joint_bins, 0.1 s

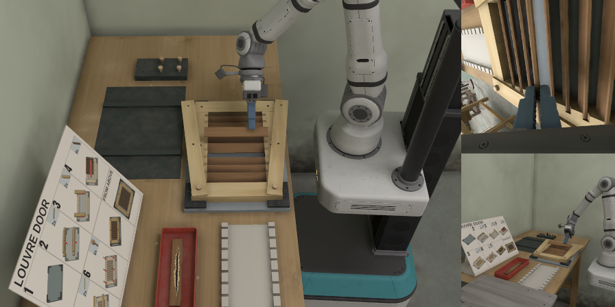R joints 15 7 137 49 64 -51, 371 71 75, -4 71 -71, 4 -71 -71, 5. Torso joints 380. Base. Camera 374 1135 1175, 3 -66 -75, -100 -5 0

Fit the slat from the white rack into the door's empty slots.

126 128 129 130 126 127 10 128 128 128 128
